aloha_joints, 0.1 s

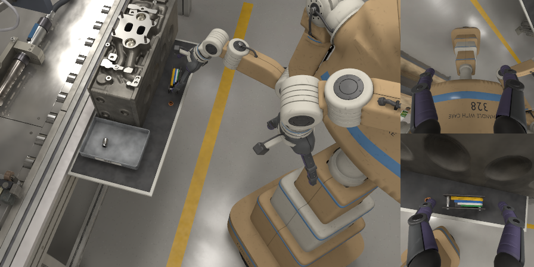R joints 6 -8 61 104 -4 -69 66, 290 -590 920, 39 -38 -84, -59 -80 9, 124, tips 0 -71 146, 0 70 147. L joints 150 -18 -133 73 -15 80 -55, 313 -24 1329, -18 0 -98, 0 -100 0, 126, tips 0 75 146, 0 -74 147. Torso joints 673. Camera 681 193 2117, -25 -39 -88, -86 50 2
[2.622, -0.316, -2.322, 1.279, -0.258, 1.398, -0.962, 1.00, 0.000, 0.075, 0.146, 0.000, -0.074, 0.147, 0.106, -0.140, 1.072, 1.823, -0.076, -1.198, 1.147, 0.99, 0.000, -0.071, 0.146, 0.000, 0.070, 0.147, 0.673]

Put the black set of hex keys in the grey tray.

[2.623, -0.314, -2.321, 1.283, -0.259, 1.396, -0.962, 1.00, 0.000, 0.075, 0.146, 0.000, -0.074, 0.147, 0.099, -0.119, 1.056, 1.714, -0.069, -1.103, 1.161, 0.98, 0.000, -0.071, 0.146, 0.000, 0.070, 0.147, 0.674]
